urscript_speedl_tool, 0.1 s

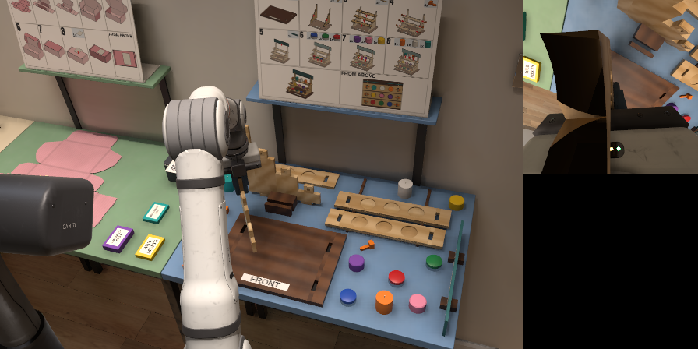R -150 931 1015, 0 100 0, 98 0 19, 9. Base. Camera 1090, -7 66 75, 99 11 0

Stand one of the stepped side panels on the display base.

speedl(in_tool([-0.077, -0.056, 0.059, -0.01, 0.00, 1.04]), a=5)
rq_move(254)
set_base([0.000, 0.000, 0.00])
